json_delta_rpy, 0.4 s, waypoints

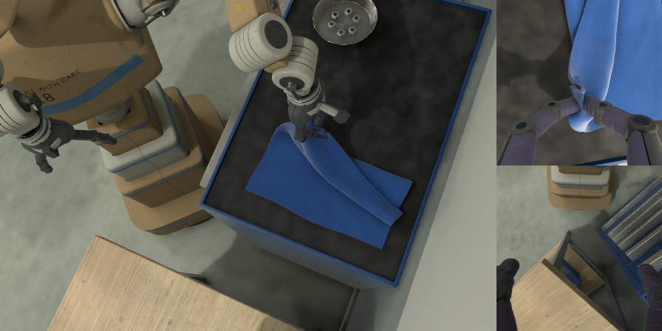R 284 5 1121, 0 0 -100, 0 100 0, 126, tips 0 -74 146, 0 74 147. L 418 477 1077, 12 9 -99, 57 -82 0, 1, tips 0 10 144, 0 -7 142. Camera 715 351 1947, -30 -3 -95, 37 92 -15

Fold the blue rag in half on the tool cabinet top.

{"right": {"position": {"x": -0.1, "y": -0.4, "z": -0.1}, "rotation": {"roll": 0.0, "pitch": 0.1, "yaw": 0.0}}, "left": {"position": {"x": 13.7, "y": -31.5, "z": 5.7}, "rotation": {"roll": -0.4, "pitch": 0.3, "yaw": -13.3}, "grip": 0.00, "thumb": {"thumb_x": 0.0, "thumb_y": -24.1, "thumb_z": -14.5}, "index": {"index_x": 0.0, "index_y": 33.0, "index_z": -22.0}}}
